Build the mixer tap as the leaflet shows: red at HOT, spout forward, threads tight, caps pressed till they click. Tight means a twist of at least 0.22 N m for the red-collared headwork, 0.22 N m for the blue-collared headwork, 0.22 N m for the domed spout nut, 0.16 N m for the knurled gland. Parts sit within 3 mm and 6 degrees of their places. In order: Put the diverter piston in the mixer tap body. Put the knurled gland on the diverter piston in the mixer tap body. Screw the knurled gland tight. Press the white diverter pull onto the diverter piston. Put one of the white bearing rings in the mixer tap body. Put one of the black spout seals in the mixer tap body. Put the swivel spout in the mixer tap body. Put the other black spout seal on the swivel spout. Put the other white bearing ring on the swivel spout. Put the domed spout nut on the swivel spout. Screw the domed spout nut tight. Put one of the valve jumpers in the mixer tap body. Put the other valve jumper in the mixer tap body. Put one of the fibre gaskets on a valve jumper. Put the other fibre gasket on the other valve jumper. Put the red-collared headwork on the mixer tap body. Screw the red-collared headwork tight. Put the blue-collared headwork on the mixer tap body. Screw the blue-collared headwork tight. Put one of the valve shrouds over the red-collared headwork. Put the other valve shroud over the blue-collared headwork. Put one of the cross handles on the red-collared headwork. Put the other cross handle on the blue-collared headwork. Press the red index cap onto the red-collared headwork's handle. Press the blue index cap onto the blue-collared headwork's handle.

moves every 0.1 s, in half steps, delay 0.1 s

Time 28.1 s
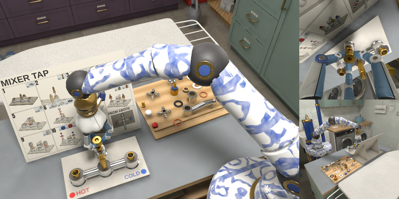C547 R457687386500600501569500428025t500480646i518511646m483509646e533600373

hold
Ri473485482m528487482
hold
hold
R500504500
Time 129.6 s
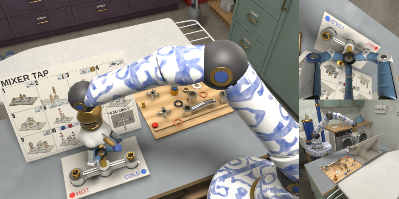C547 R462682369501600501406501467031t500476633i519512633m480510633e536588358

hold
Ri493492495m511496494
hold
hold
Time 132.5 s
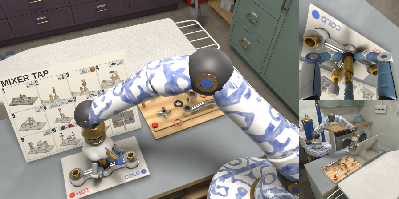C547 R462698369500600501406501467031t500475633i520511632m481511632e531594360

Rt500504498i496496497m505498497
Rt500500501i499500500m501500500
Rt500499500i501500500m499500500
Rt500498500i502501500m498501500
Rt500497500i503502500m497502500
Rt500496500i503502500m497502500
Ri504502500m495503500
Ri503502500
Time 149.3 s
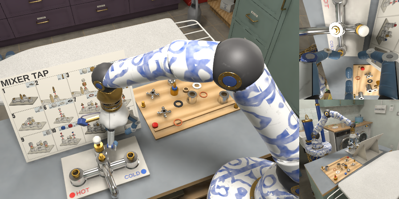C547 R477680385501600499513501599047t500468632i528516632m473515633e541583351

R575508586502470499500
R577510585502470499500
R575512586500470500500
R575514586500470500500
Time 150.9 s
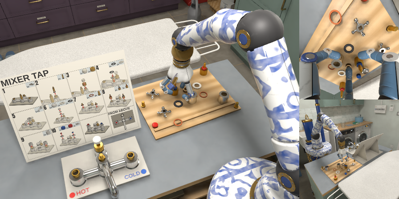C547 R529694443500600500443500582047t500468632i528516632m473515633e561587383

hold
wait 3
R500512500
R499528498
R497544500
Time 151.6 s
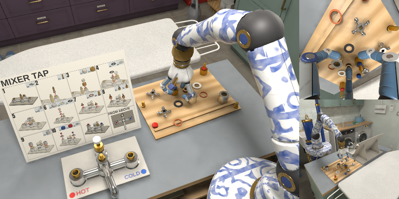C547 R529695443500600500443500582047t500468632i528516632m473515633e561587383

R500550500
R500548500
R500542500
R500534500500500500500
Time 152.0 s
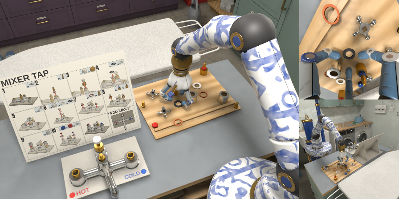C547 R529704443500600500443500582047t500468632i528516632m473515633e559591387

R500524500
R500512500
hold
hold
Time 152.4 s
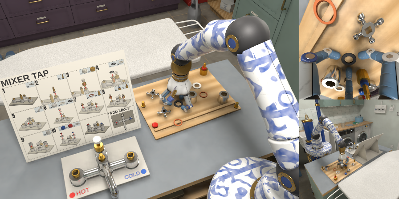C547 R529710443501600500443500582047t500468632i528516632m473515633e557594389

Rm500501500
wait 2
Rt500504500i496498500m504498500
hold
Ri496498500m504497500
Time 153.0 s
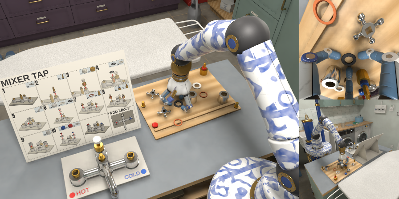C547 R529710443501600500443500582044t500470632i526515632m474515632e557594389

Rt500505500i496498500m504497500
Rt500505500i496498500m504498500
Ri496498500m504498500
Rt500498500i496498500m500500501
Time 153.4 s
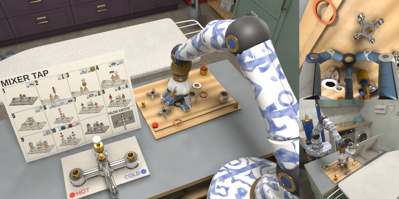C547 R529710443501600500443500582033t500476632i521512632m479512633e557594389

Rt500498500i499500500m501499500
Rt500501499i496498498m504497498
Rt500503499i496498497m505497497
Rt500504499i495497498m506497497
hold
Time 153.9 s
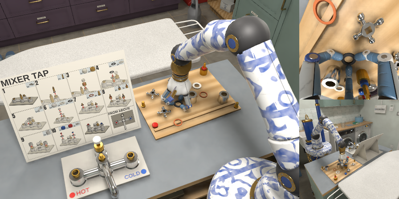C547 R529710443500600500443500582032t500475632i520512632m479511632e557594389

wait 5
R500500500
R500498500
R500494500
R500490500
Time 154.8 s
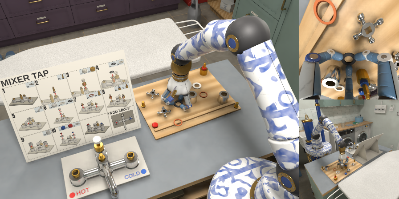C547 R529709443500600500443500582032t500475632i520511633m480511632e558594389

R502484499t500504498i495497497
R500480500t500505498m506497497
R500478500i494496496
R500478500
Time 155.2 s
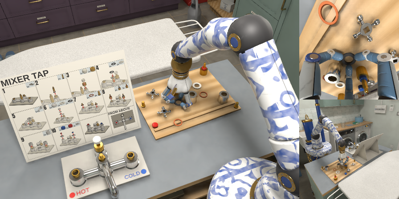C547 R529706442500600500443500582032t500475633i520512633m480511632e558592387

R500482500
R501490502
R501496502
hold
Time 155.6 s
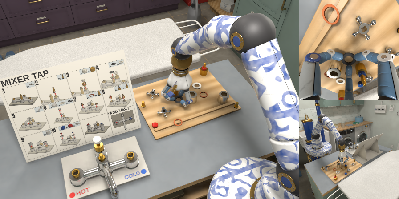C547 R529703443501600500443500582032t500475633i520512633m480511633e559591386

hold
R487494485500494500500
R472488468500486500500
R455480449500478500500
R443476435500472500500
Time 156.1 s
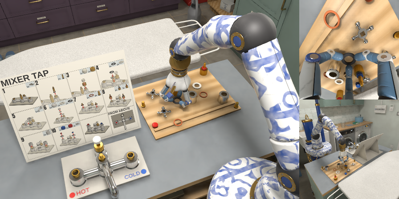C547 R526702440500600500440500580032t500475633i520512633m480511633e558589384

R433472425500468500500
R430470420499464498500
R430470420499464498500
R430470420500464500500
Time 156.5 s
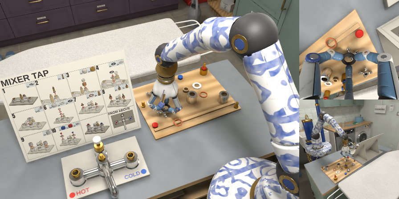C547 R513696425501600500423500564031t500475633i519512632m479511633e555585376

R428470419498464501500
R430470420498464501500
R430470420497464500500
R430472420500464500500
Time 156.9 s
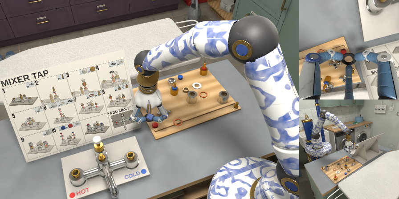C547 R498690408501600501409500542031t500475633i519512632m479511633e552582369

R428472419500464500500
R428472419500464500500
R430474420498466501500
R428476419498464501500
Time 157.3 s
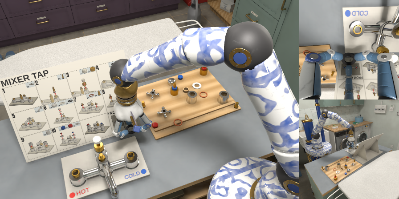C547 R483684392501600501401501517031t500475633i519512632m479511633e547582363

R430480420500464500500
R434486427500468500500
R445498438498474501500t500505497m507497497
R460510455498480501500
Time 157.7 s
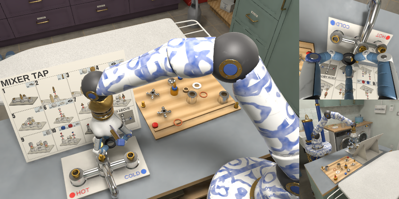C547 R468680375501600501400501492031t500476633i519512632m479511633e540586359

R480522475500488500500
R493528490
R500520500
R501508502
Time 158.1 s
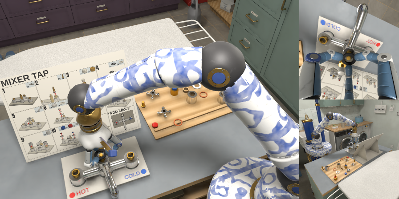C547 R462684369501600501402501482031t500476632i519512632m479511633e535589358

hold
hold
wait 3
R502504499
R502506499
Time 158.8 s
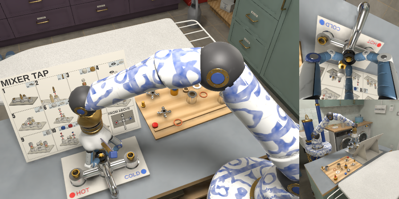C547 R462685369501600501402501482031t500476632i519512632m479511633e535589358

R502508499
R502506499
R500506500
R498506501
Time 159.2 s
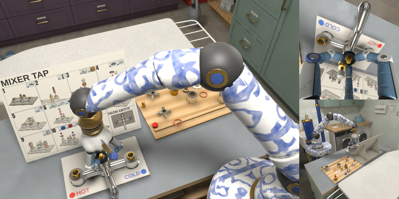C547 R462686369501600501402501482031t500476632i519512632m479511633e535590358

R500510503
R500512500
hold
hold
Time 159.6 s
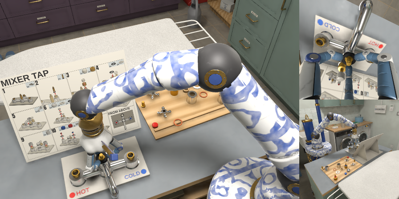C547 R462688369501600501402501482031t500476632i519512632m479511633e534591359

Rt500506496m508498496
Rt500507496i493495496m509497496
Ri492494495m510496495
R500502500
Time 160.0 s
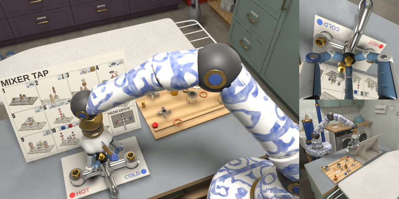C547 R462688369501600501402501482031t500476632i520512632m480511633e534590359

Rt500506497i494496497m508497497
Rt500502499i498499499m503499499
Rt500499500i501500500m499500500
Rt500498500i501501500m499501500
Rt500498500i502501500m498501500
Rt500497500i503502500m497502500
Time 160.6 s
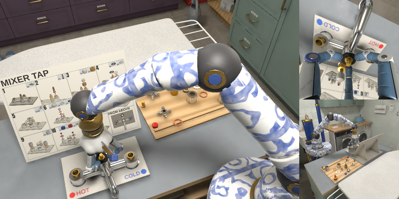C547 R462689369501600501402501482033t500474632i520512632m479511632e534591359

Rt500497500i504502500m496502500
Rm497502500
hold
hold
R500498500i501501500
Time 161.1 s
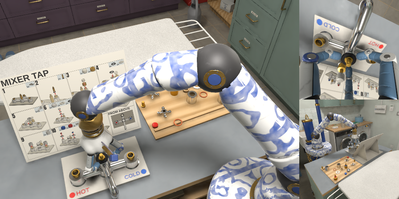C547 R462689369501600501402501482041t500471632i524514632m475514632e534591359

R500488500
R500476500
R500468500
R503468500
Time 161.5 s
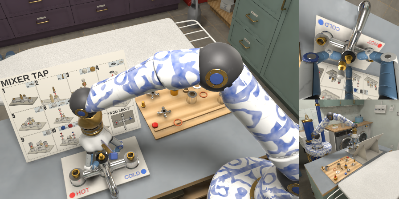C547 R462686369501600501402501482042t500471632i525515632m475514632e535590358

R501480502
R500492500
hold
hold
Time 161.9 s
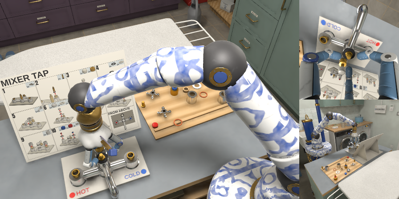C547 R462682369501600501402501482042t500471632i525515632m475514632e536588358

R512490513500498500500t500498500i502501500m498502500
R527482530
R545482551498496501500
R559488568500494500500
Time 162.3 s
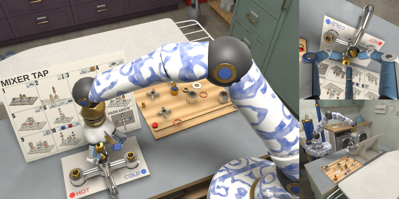C547 R466680373501600501402501481046t500469632i527516632m473516633e538587359

R570496580500494500500
R574500585500494500500
R575502586499494498500
R575504586500494497500
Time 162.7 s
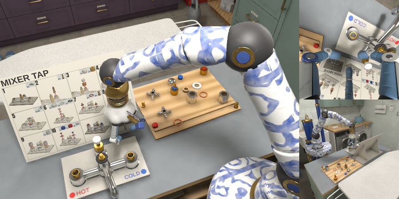C547 R481679390500600500403500477047t500469632i527516632m473516633e548582364

R577504585502494499500
R577506585500494500500
R575508586500494500500
R575508586502494499500
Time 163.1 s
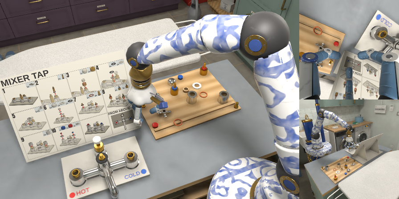C547 R497680407500600500404500472047t500469632i527516632m473516633e557580369

R574508585502494499500
R574510585500494500500
R574512585500494500500
R575512586502494499500e521514532
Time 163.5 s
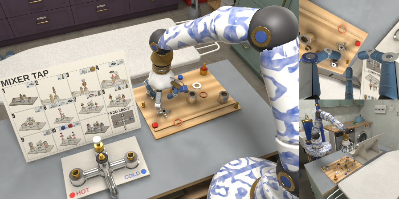C547 R513683425500600500405500468047t500469632i527516632m473516633e564581375

R575512586502494499500e519516533
R575514586502494499500
R574518585502494499500
R573520583502494499500
